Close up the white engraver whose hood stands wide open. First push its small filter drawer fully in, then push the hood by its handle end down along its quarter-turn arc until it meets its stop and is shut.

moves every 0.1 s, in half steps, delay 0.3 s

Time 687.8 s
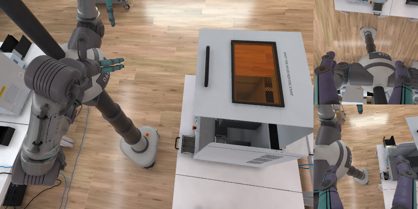C565 R457590320510570571599501485083t500450596i508549597m492549597e425599262 L463590365500600500485500401083t500550596i508451597m492451597e435576404

hold
R500502500 L500502500
R500506500e500506500 L500506500e500506500
R500514500e500514500 L500512500e500514500
R499520502e500522500 L499520502e500524500
R499526502e502528501 L499528502e500530500
R500532500e500534500 L500534500e500536500
R500540500e498540499 L500540500e500538500
R498546499e498544496 L498546499e498542503
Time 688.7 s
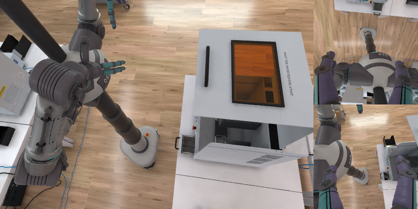C565 R457593320510570571599501485083t500450596i508549597m492549597e425602262 L463593365500600500485500401083t500550596i508451597m492451597e435579404

R498552499e499548495 L497552501e499542506
R500548500e499546497 L499548502e500542504
R499542502e500542500 L500542500e500542500
R499542502e500542500 L500542500e500542500
R500542500e500542500 L500542500e500542500
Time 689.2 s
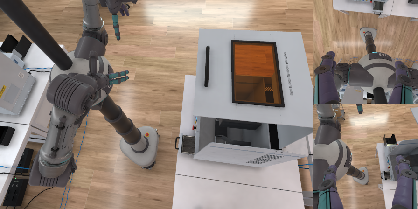C565 R457604320510570571599501485083t500450596i508549597m492549597e425613261 L462604365500600500485500401083t500550596i508451597m492451597e435589405

R500542500e500542500 L500542500e500542500
R500538500e500540500 L500538500e499542497
R498540499e500542500 L500540500e500542500
R497540501e500542500 L500540500e500542500
R499542502e500542500 L499542502e499542502
